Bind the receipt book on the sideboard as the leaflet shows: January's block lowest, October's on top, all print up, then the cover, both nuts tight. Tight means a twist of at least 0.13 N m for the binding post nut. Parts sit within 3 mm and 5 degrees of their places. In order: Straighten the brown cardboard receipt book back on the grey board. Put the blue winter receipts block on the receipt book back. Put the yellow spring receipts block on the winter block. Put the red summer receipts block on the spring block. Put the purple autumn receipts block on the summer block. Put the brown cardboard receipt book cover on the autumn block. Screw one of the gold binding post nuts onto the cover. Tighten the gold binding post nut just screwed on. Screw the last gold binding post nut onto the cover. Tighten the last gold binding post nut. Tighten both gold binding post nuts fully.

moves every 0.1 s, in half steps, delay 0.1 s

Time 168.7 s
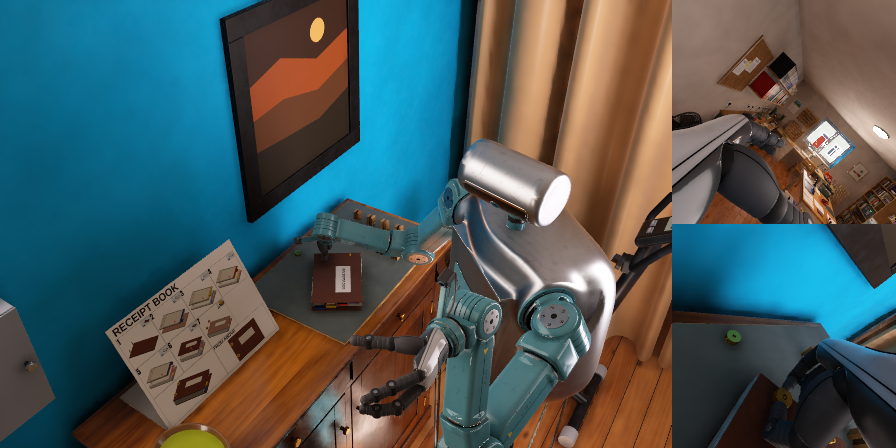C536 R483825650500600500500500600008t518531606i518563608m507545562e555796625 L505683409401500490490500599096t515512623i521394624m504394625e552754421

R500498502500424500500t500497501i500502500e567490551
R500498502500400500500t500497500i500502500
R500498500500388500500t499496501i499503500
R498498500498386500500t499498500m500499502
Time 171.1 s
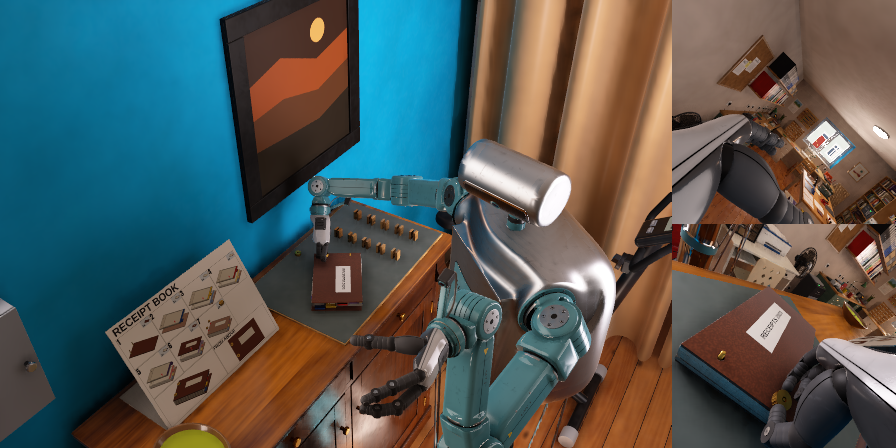C536 R482825650500600500490500400008t517529607i518562608m507543574e546765651 L505683409401500490490500599096t515512623i521394624m504394625e552754421

R500502498500504500500t501509495i502493495m500500497
R500500498500506500500t501512495i502490495m500500497
R500498498500512500500t502512495i502490496m500500497
R500498498500524500500m500500497
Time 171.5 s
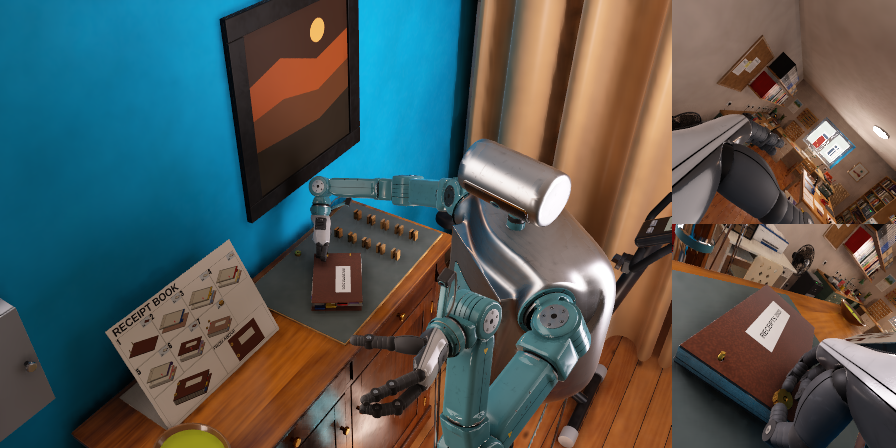C536 R482825650500600500485500401007t517530606i519561607m507543571e547766652 L505683409401500490490500599096t515512623i521394624m504394625e552754421

R500500500500552500500i501491496m500500497
R500502500500578500500t501510495i501492496m500500497
R502502500500594500500t501509496i501493497m500500497e596504526
R502502500500600500500t500508496m500500497
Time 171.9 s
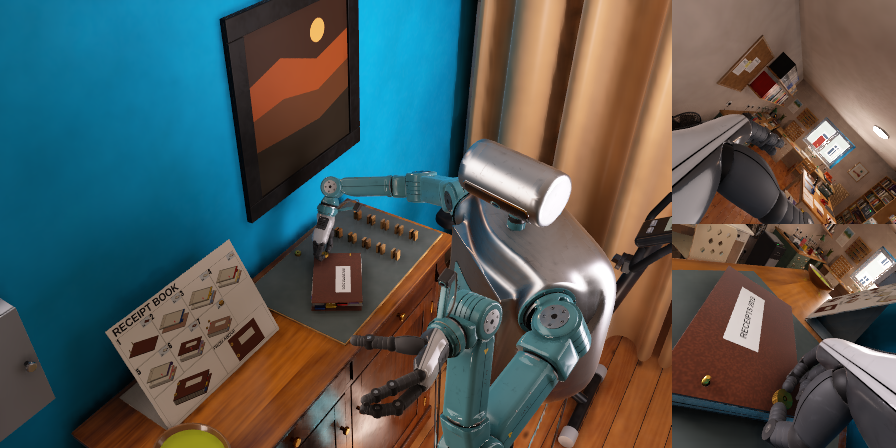C536 R482825650500600501440501420007t518531607i518562607m507543567e562766657 L505683409401500490490500599096t515512623i521394624m504394625e552754421

R502502498500602500500i501493497m500500497e586510507
R502500498500602502500t501507497i501494497e574544481
R502500498500604502500m500501498e558570462
R502500498500604502500t501506497
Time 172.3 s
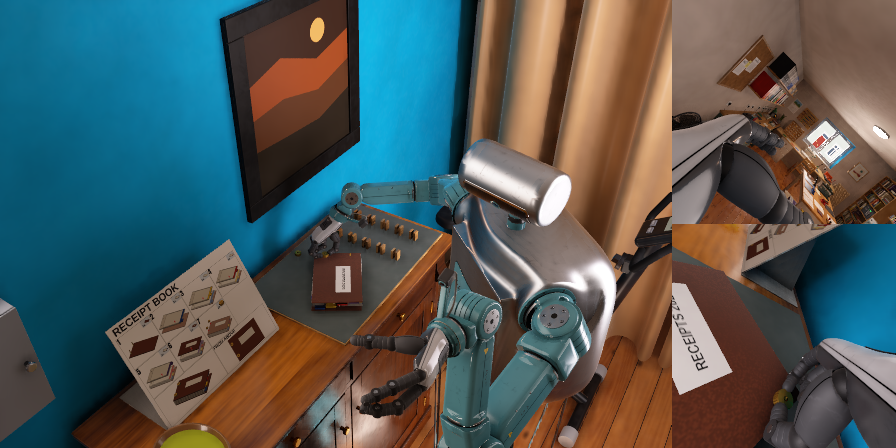C536 R483825651501600500402501482007t517531606i518562607m507543564e577773654 L505683409401500490490500599096t515512623i521394624m504394625e552754421

R502500498500604502500i501493497e513570447
R502500498500604502500
R502500498500606500500
R502500498500606500500
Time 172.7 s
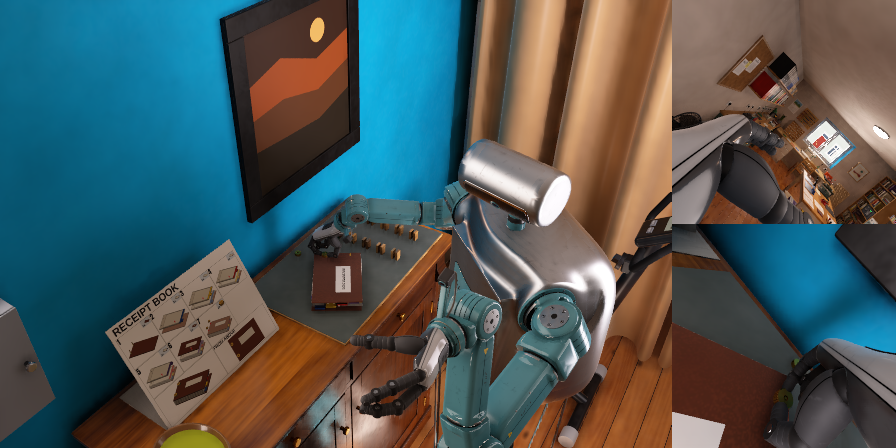C536 R483825651500600499416501554007t517532606i518563608m507544563e576788642 L505683409401500490490500599096t515512623i521394624m504394625e552754421

R502500498502604500500
R502500498502604500500
R502500498500604500500
R502500496500602500500
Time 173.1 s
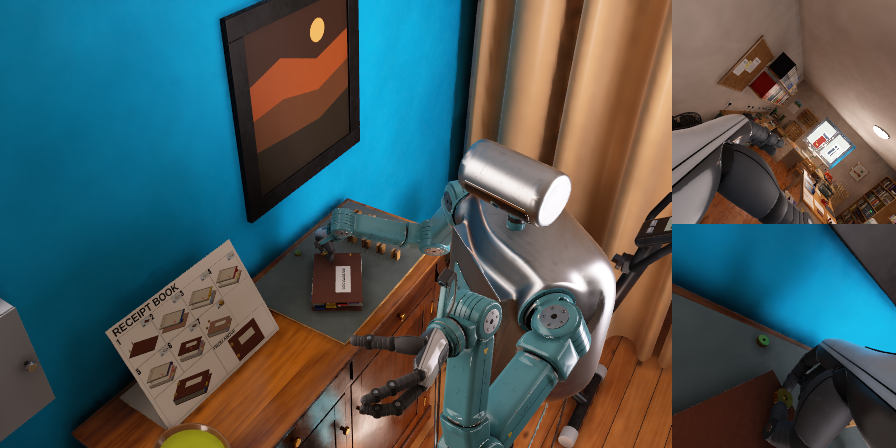C536 R483825651500600499475501597007t518532606i518562608m507544563e561796628 L505683409401500490490500599096t515512623i521394624m504394625e552754421

R502498496502574498500e434502459
R502498496502534498500
hold
hold
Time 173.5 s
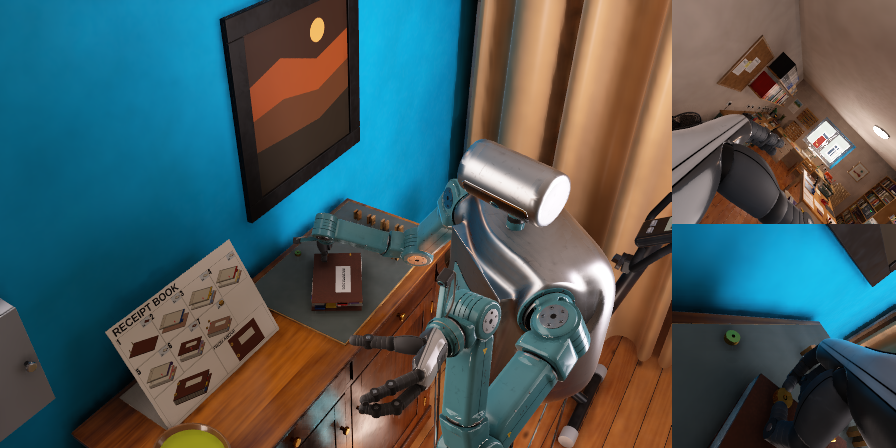C536 R483825650500600500508500600007t518532606i518563608m507544563e552796623 L505683409401500490490500599096t515512623i521394624m504394625e552754421

hold
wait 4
R500498498500496500500t500502499i501496498
R500498498500490500500t500500501i500499500
R500498498500474502500t500499500i500501500
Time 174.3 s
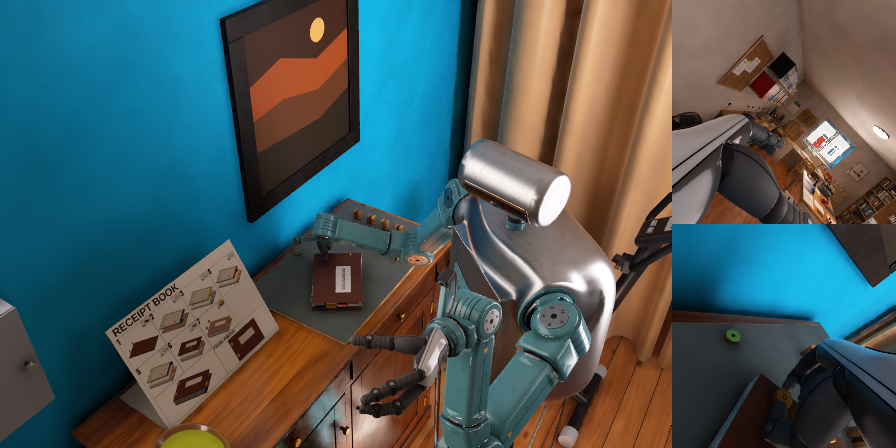C536 R484825650500600500505500600007t518532606i518563608m507544563e553796623 L505683409401500490490500599096t515512623i521394624m504394625e552754421

R500500500500454502500t500498500i500502500
R500500502500426500500t500497500i500502500
R500498502500402500500t500496500i500502500
R500496502500390500500i500502500e587462575
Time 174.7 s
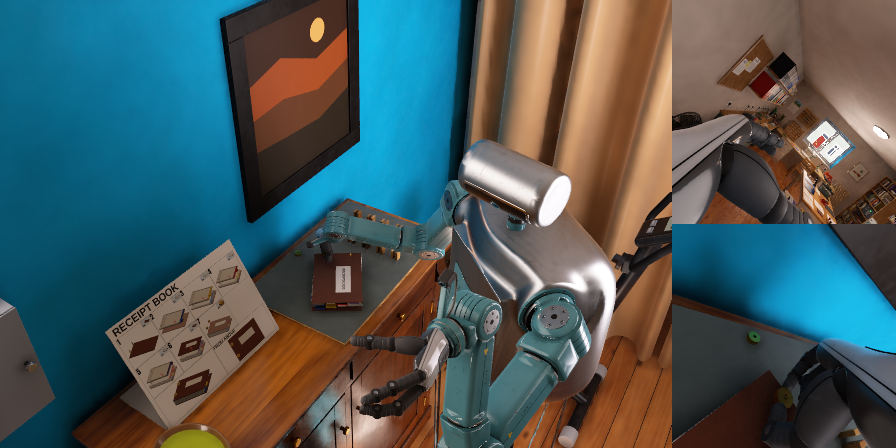C536 R483825650500600500456500590011t518529606i518566608m507544563e566795632 L505683409401500490490500599096t515512623i521394624m504394625e552754421

R498498502498386500500m500499504
R498498502498386500500m500500506
R498498502498386502500t499500500m500500506
R498498502498390502500m499500506
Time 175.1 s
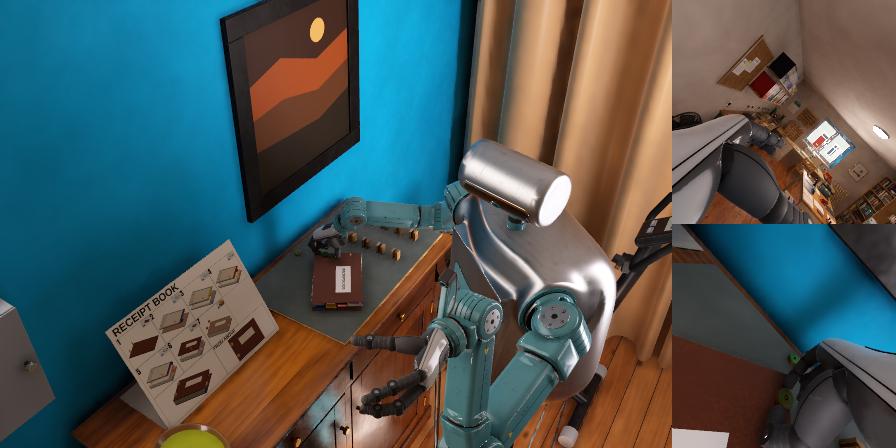C536 R483825650501600500404501527014t518527606i518567608m507544568e578782648 L505683409401500490490500599096t515512623i521394624m504394625e552754421

R498498502498396502500m499500505
R496500502498398502500m500500504e468444537
R496498502498400502500
R496498502498400500500
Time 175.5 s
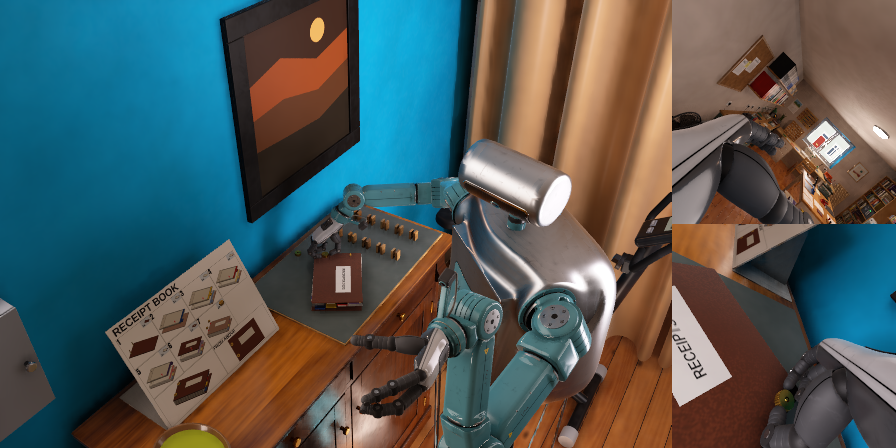C536 R483825650501600500411501454013t517527606i518567608m506544574e573770656 L505683409401500490490500599096t515512623i521394624m504394625e552754421

R496498500500396500500
R496498500500394502500
R498498500500398502500
R500498500500410500500
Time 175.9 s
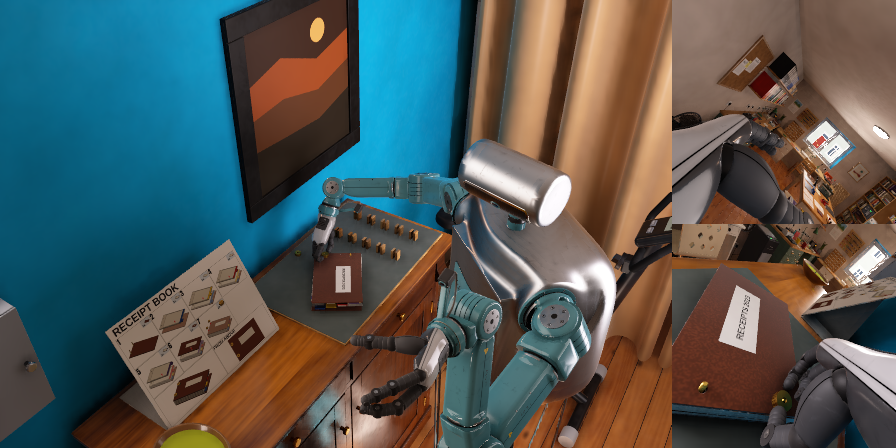C536 R482825650500600500466500406014t517527606i518567608m507544574e554766654 L505683409401500490490500599096t515512623i521394624m504394625e552754421

R500498498500444498500
hold
hold
hold
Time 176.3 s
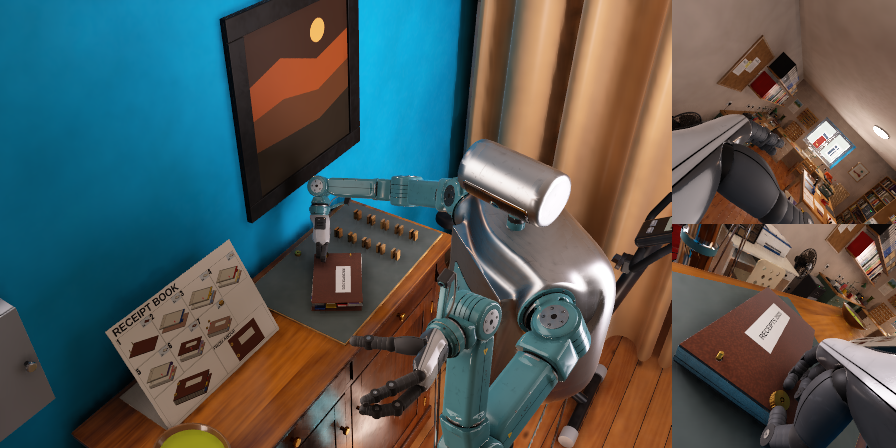C536 R482825650500600500490500400014t517527606i518567608m507544574e545766651 L505683409401500490490500599096t515512623i521394624m504394625e552754421

R502504500500500500500t501503500i500496500
R502506500t501505500i500495500
Ri500495500
Rt500499500i501495500
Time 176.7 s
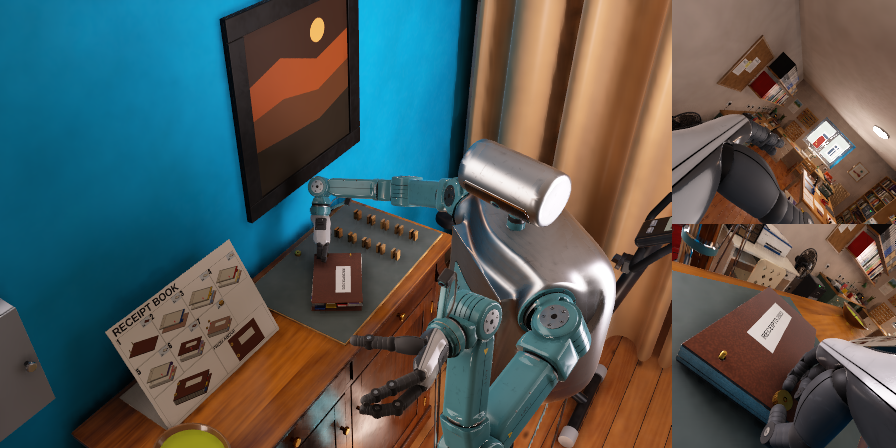C536 R483825650500600500490500400009t518529606i518563608m507544574e546766651 L505683409401500490490500599096t515512623i521394624m504394625e552754421

R500500498500502500500i501495500
Rt500499500i500499500
R500502500500504500500t501506498i501496497m500500499
R500502502500508500500t501513495i501491494m500500497
